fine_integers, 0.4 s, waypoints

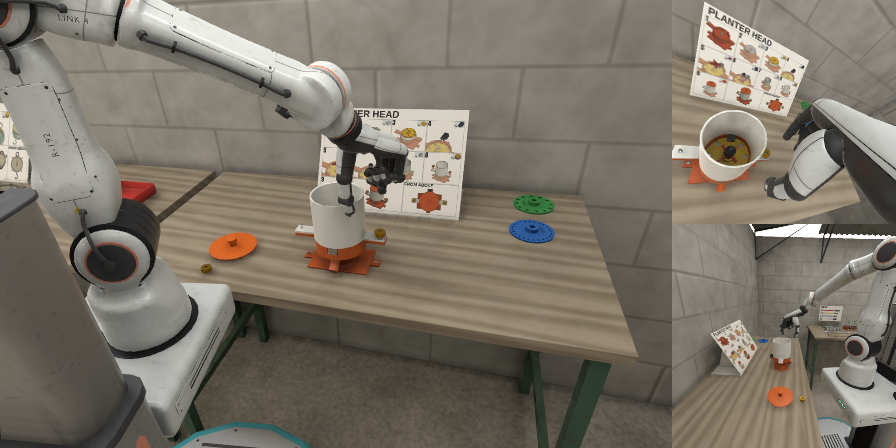R 333 -382 210, 8 3 -100, 80 -60 5, 54, tips 21 14 176, 21 117 178, 9 62 106, -14 57 93, -31 55 84. Base. Camera -460 -455 627, 84 15 -52, 13 -99 -7
33315,-38213,20960,27970,14026,1264,5391,2129,1416,17644,2103,11655,17770,891,6218,10588,-1389,5680,9333,-3058,5537,8437,0,0,0

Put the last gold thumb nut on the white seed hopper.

32905,-32855,24180,29505,10341,1090,3127,2193,2820,16108,2308,9931,15602,881,6190,10601,-1373,5636,9284,-3012,5540,8415,11,-11,-1
